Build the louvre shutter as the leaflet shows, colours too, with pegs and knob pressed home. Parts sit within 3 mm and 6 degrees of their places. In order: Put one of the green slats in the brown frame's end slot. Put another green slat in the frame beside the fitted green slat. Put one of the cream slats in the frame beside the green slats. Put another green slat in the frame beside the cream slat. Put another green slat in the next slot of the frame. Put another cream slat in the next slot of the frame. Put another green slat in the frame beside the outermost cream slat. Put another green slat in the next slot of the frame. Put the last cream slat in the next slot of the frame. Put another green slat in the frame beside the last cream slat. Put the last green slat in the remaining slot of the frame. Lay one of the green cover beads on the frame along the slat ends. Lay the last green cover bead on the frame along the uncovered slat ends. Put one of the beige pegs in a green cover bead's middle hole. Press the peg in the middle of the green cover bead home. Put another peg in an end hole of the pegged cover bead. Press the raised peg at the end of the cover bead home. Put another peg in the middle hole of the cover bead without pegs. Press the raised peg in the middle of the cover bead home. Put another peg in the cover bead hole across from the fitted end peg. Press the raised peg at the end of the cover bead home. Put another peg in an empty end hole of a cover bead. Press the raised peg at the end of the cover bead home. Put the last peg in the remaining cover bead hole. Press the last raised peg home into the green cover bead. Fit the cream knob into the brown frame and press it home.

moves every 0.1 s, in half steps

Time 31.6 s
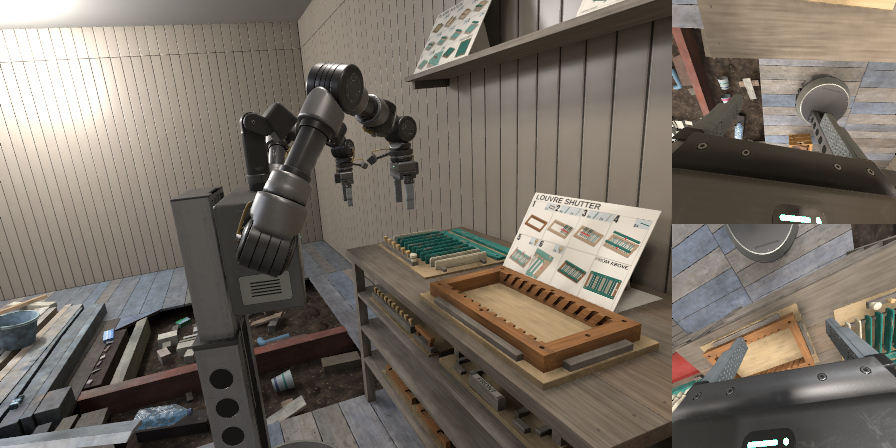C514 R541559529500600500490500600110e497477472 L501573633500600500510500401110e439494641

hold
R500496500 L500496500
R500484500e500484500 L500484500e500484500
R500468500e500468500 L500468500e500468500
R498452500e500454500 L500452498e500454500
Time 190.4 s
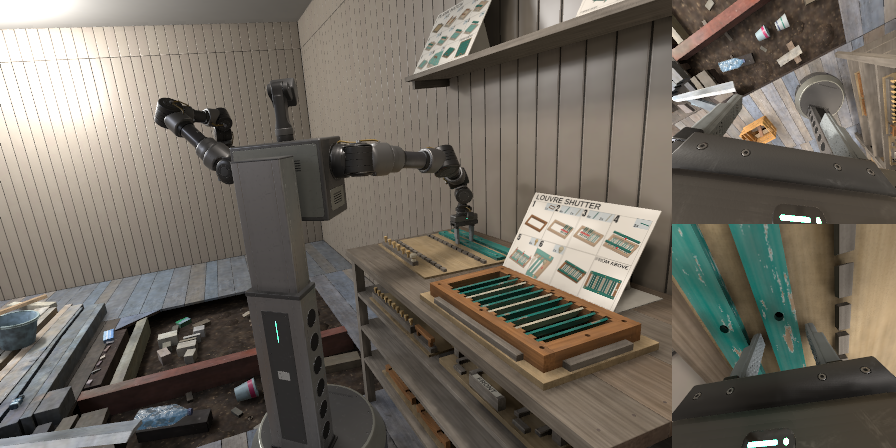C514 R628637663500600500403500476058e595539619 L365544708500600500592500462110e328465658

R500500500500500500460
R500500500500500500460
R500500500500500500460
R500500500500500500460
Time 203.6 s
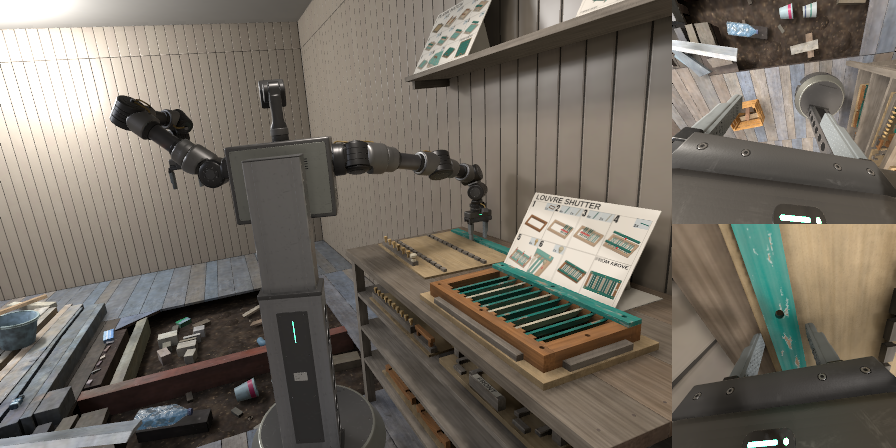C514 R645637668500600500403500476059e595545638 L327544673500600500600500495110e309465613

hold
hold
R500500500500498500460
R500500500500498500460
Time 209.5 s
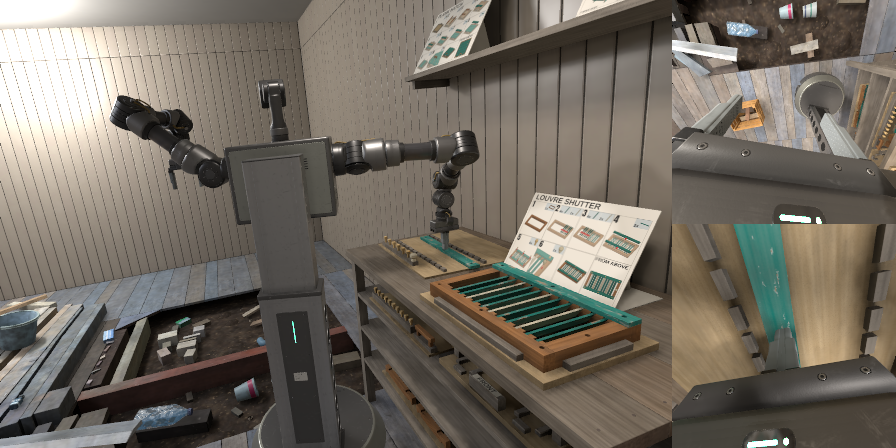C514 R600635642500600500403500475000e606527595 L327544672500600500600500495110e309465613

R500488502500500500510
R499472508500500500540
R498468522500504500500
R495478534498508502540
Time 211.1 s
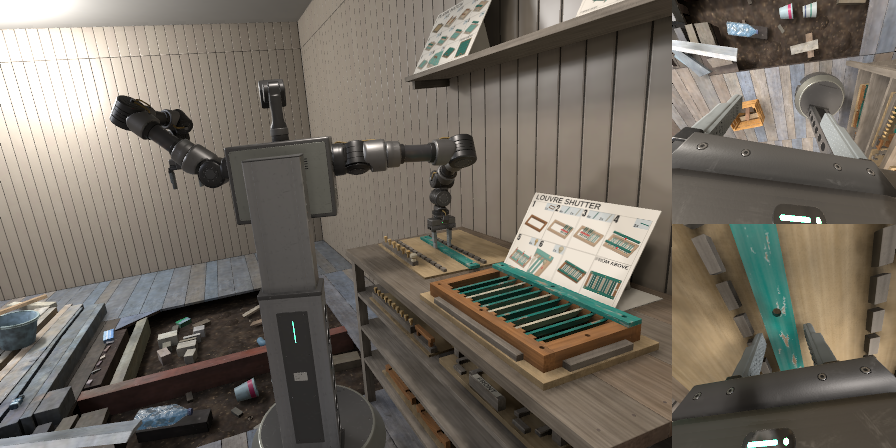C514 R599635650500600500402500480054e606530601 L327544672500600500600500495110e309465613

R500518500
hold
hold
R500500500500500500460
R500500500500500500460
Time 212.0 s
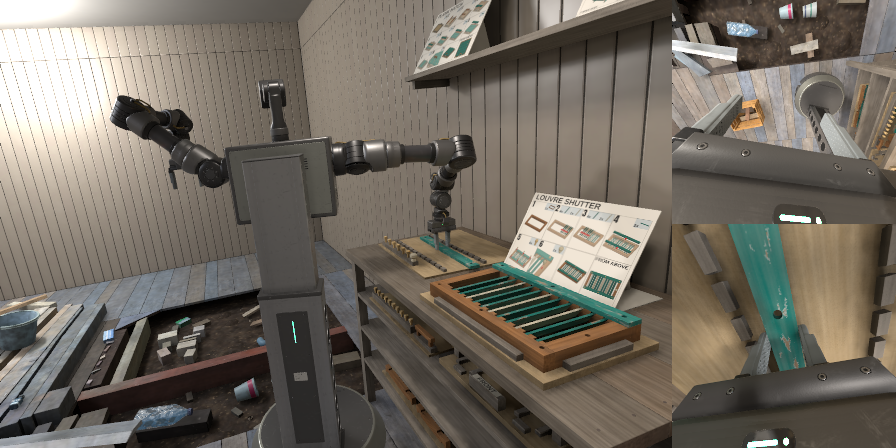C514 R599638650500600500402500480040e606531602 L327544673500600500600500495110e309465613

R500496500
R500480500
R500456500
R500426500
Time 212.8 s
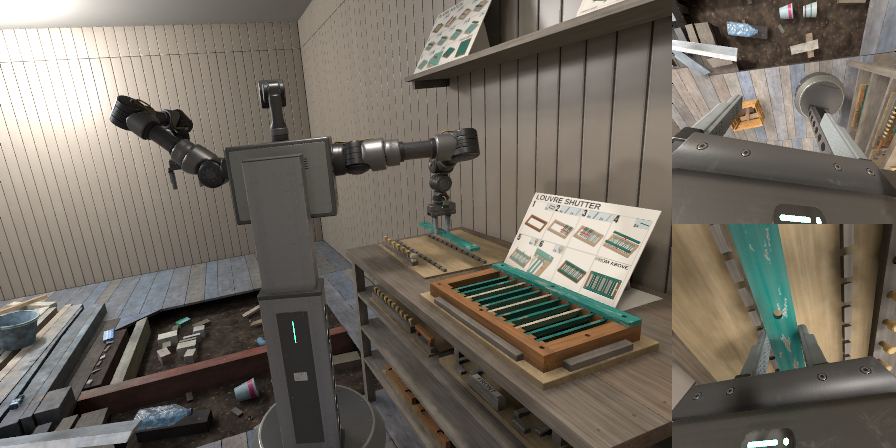C514 R599618645499600500402500480040e606524592 L327544673500600500600500495110e309465613

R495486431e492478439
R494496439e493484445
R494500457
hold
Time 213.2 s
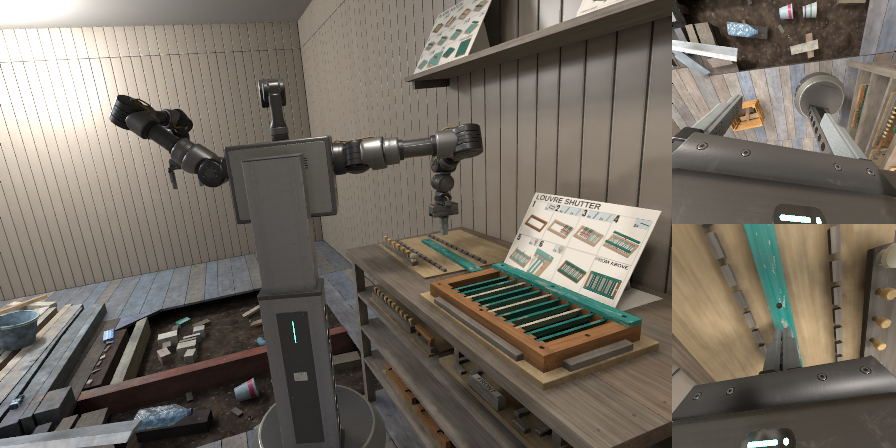C514 R598617635499600500402500480000e605521582 L327544672500600500600500495110e309464613

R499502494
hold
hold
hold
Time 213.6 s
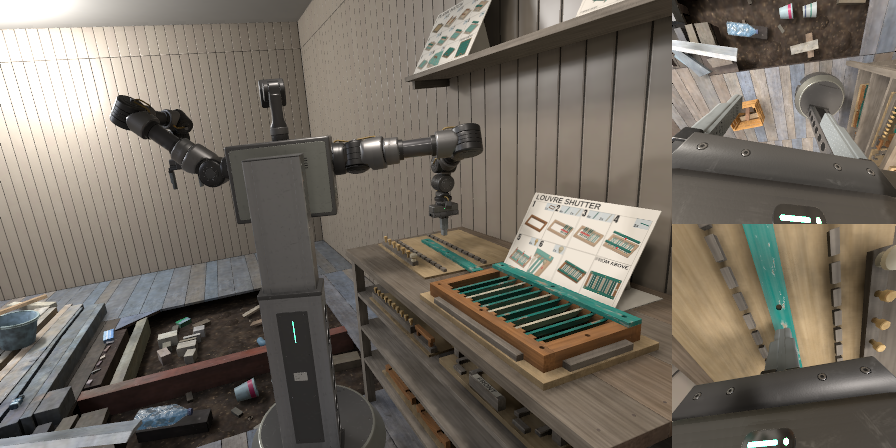C514 R598617634499600500402499480000e605520581 L327544673500600500600500495110e309464613

R502518498500500500520
R504538496500500500540
R506552497500500500540
R508552497500500498540
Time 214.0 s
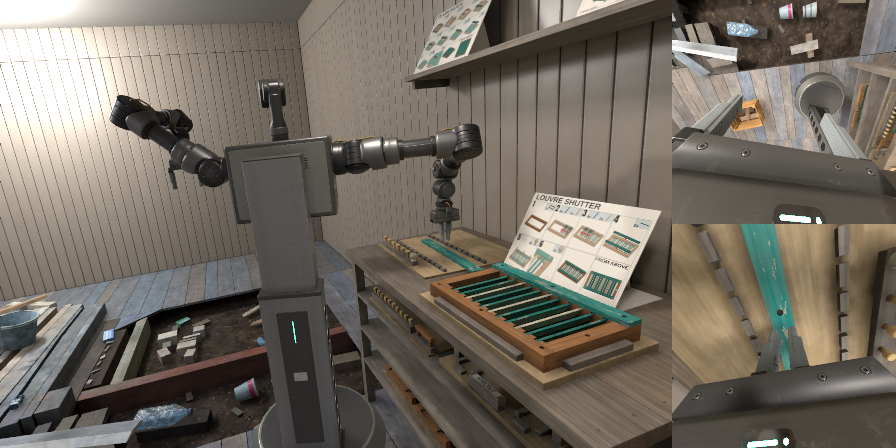C514 R598623634499600500402499480013e605521583 L327544673500600500600500495110e309464613

R506542497500500498539
R502528496500500498526
R502514498
R500508498
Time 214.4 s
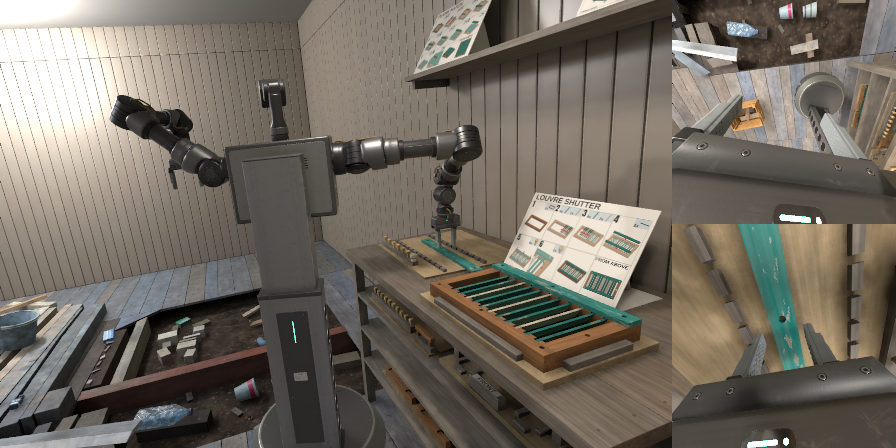C514 R599630633500600500402500480054e606523586 L327544673500600500600500495110e309464613

hold
hold
hold
R500516502
R500534502
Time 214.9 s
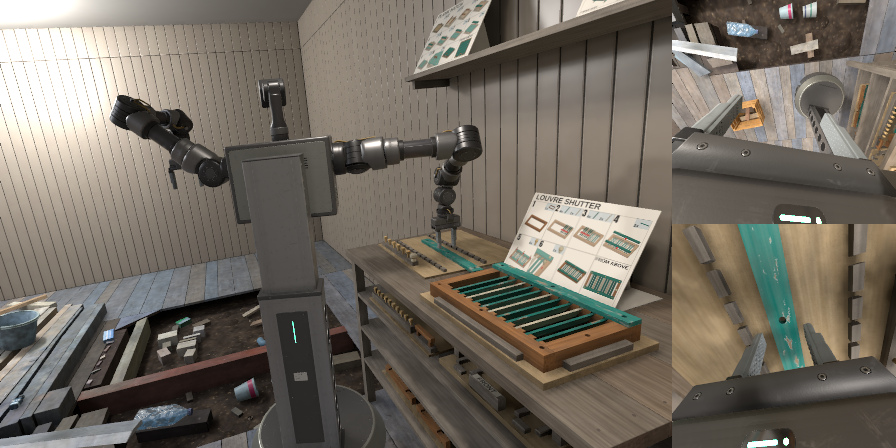C514 R599630633500600500402500480054e606523586 L327544673500600500600500495110e309464613

R500540502
R500532500
R500518500502500500500
hold
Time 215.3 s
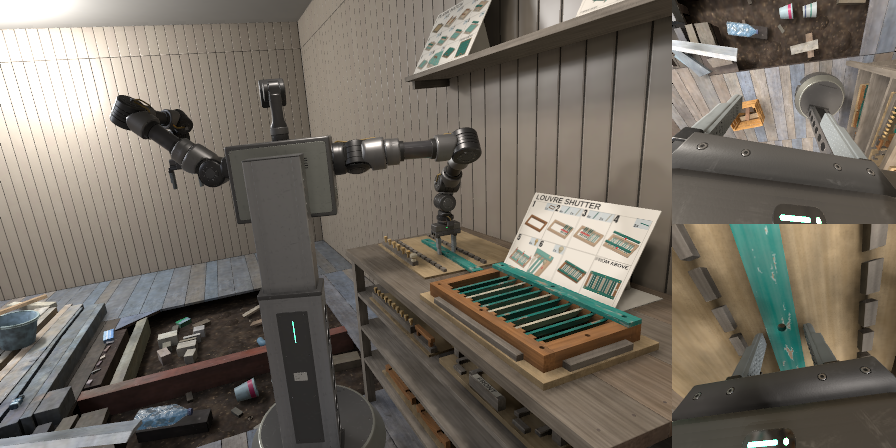C514 R599637634500600500402500480054e606525590 L327544673500600500600500495110e309464613

hold
R500500500500500500460
R500500500500500500460
R500500502500500500460
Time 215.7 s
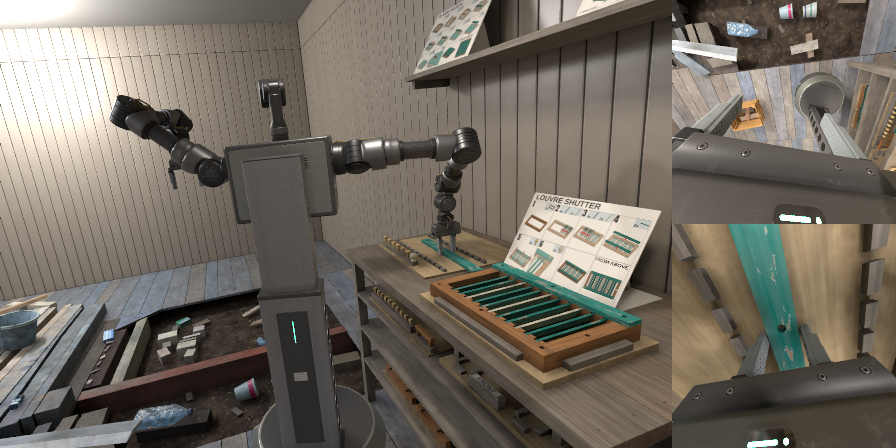C514 R599638633500600500402500480040e606525590 L327544673500600500600500495110e309464613

R500500500500500500460
R500496500
R500480500
R500458500
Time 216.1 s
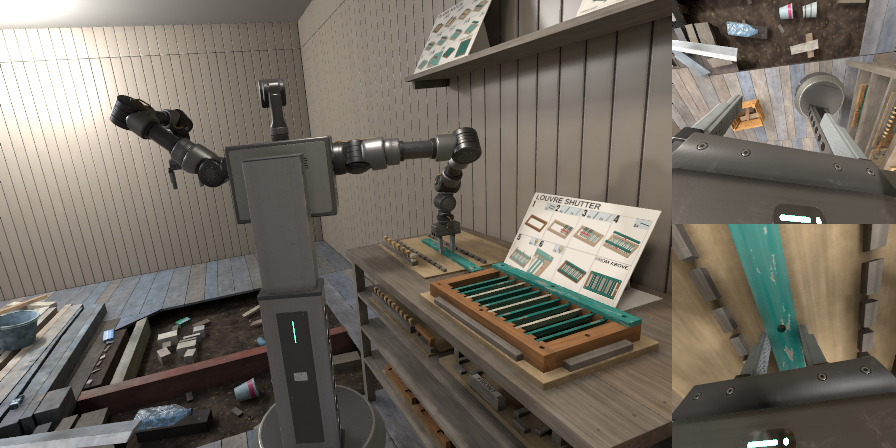C514 R599637634500600500402500480040e606525589 L327544673500600500600500495110e309464613

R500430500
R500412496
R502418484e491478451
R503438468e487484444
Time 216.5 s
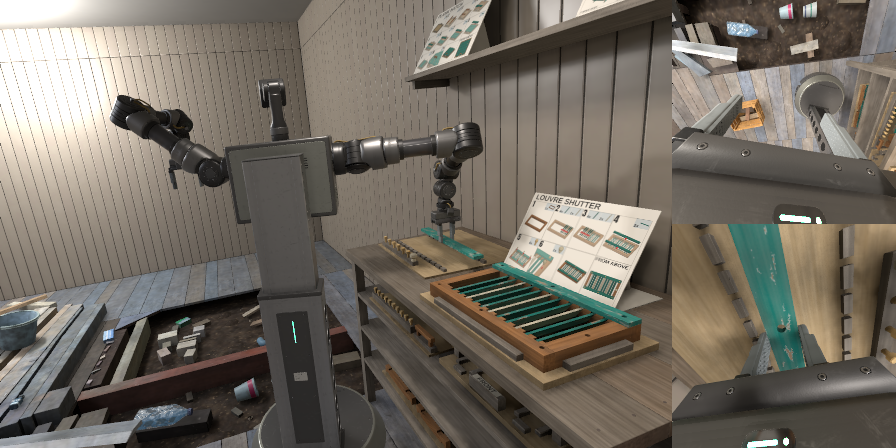C514 R599622633500600501402500480040e605520581 L327544673500600500600500495110e309464613

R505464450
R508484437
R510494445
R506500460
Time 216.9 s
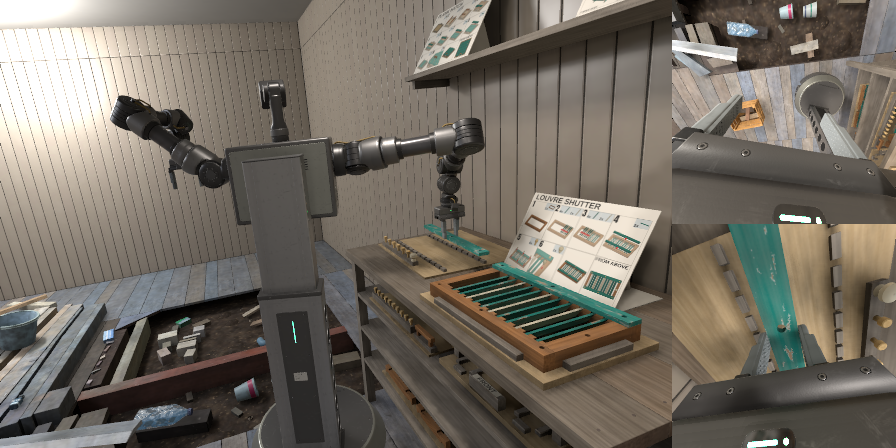C514 R601617622500600501402500480040e602516570 L327544673500600500600500495110e309465613

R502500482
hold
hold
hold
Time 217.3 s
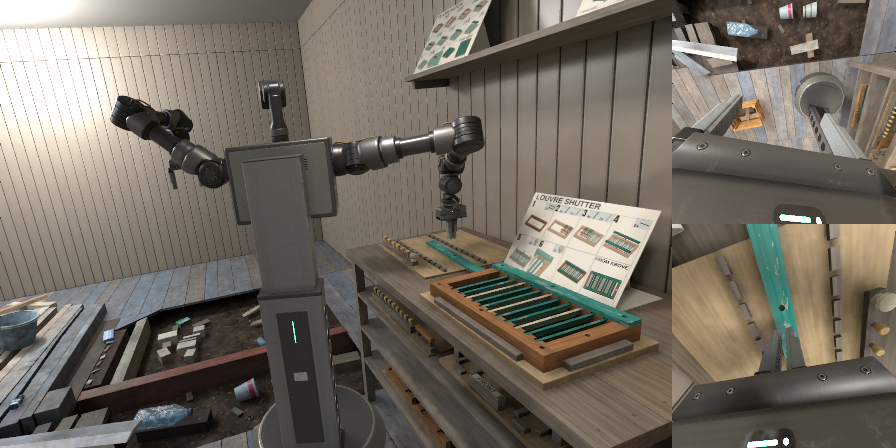C514 R601617620500600500402500480001e601515568 L327544673500600500600500495110e309465613

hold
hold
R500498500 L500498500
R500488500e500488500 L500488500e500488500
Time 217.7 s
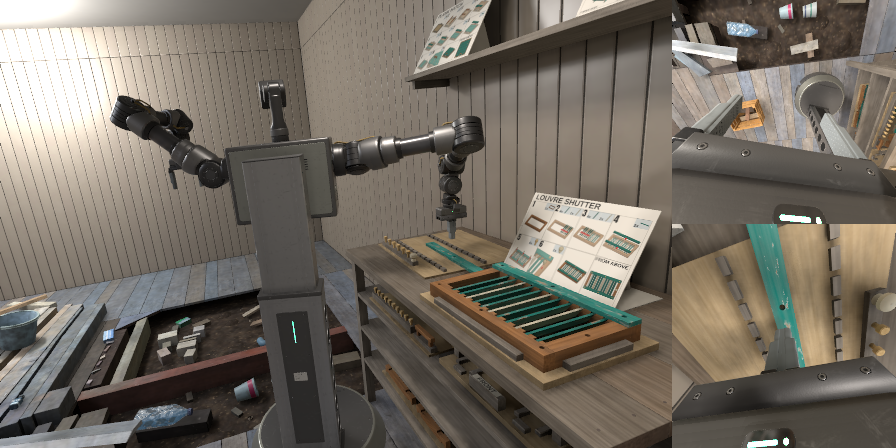C514 R601617620500600500402500480000e601515568 L327544672500600500600500495110e309465613

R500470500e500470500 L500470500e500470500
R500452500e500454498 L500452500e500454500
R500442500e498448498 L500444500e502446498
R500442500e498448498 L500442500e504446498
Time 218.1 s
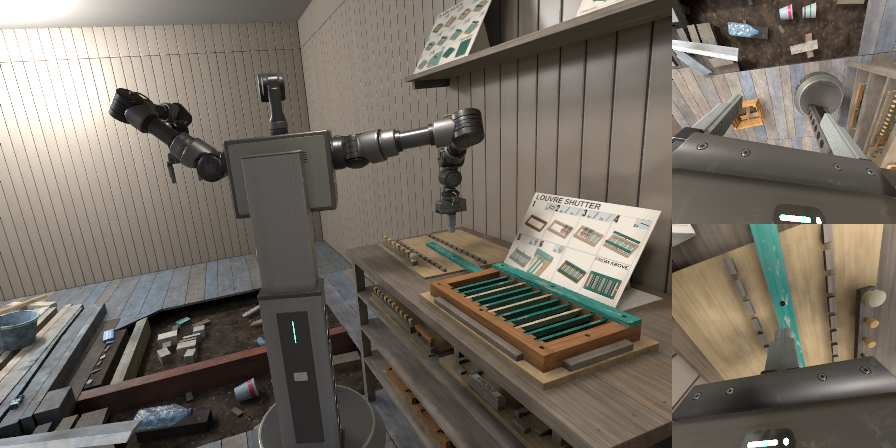C514 R601611620500600500402500480000e601508568 L327537673500600500600500495110e310457613

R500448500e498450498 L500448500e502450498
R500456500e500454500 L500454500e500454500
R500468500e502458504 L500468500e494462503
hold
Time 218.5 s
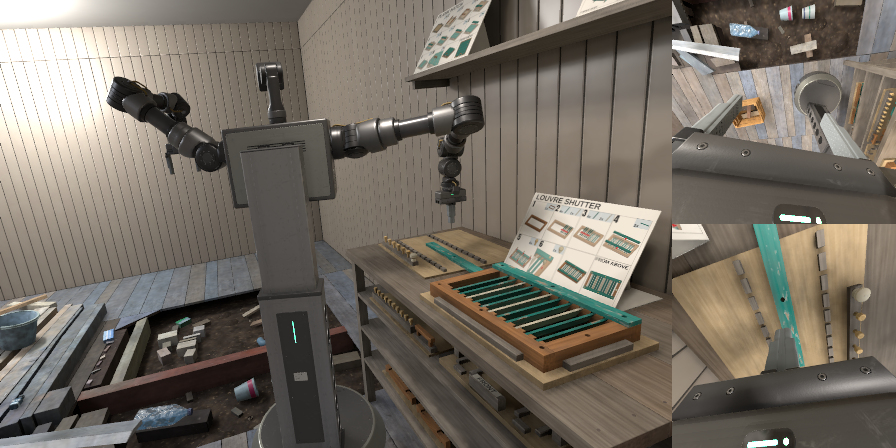C514 R601600620500600500402500480000e601499568 L327527673500600500600500495110e310448613

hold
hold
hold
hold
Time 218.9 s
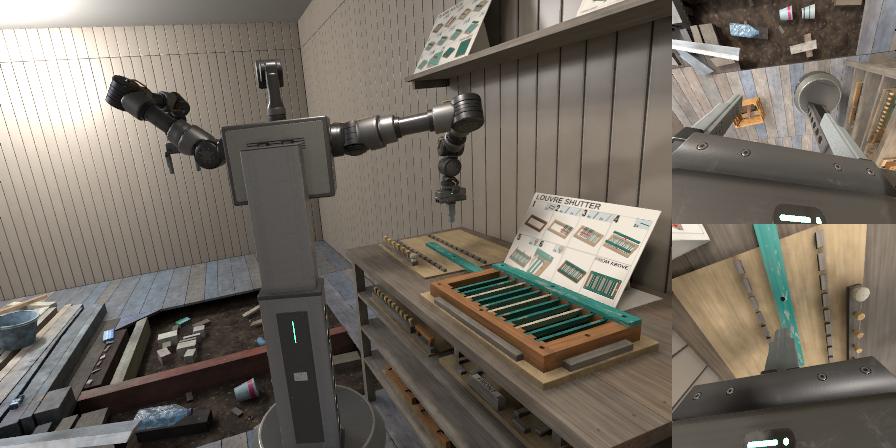C514 R601600620500600500402500480000e601498568 L327527673500600500600500495110e309448613

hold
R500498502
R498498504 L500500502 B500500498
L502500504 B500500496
